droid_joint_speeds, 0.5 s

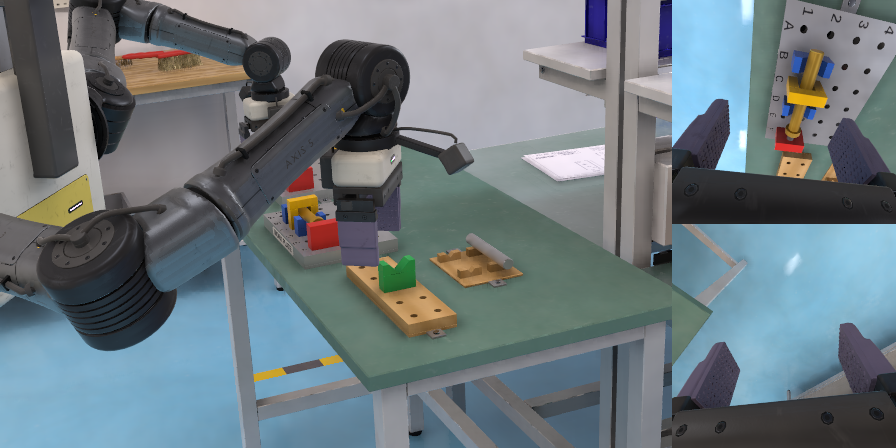R joints 88 28 -64 85 86 -115 56, 576 -159 305, 0 0 -100, 0 -100 0, 94. L joints 58 124 -73 123 99 -71 -55, 199 594 175, 0 0 -100, 81 58 0, 94. Torso joints 282. Base. Camera 846 -1174 699, -27 90 -34, 96 27 -7

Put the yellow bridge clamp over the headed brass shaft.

[0.00, 0.00, 0.00, 0.00, 0.00, 0.00, 0.00, 0.00, 0.02, 0.09, 0.03, 0.04, 0.05, -0.04, -0.04, 0.00, 0.000, 0.000, 0.000, 0.000]
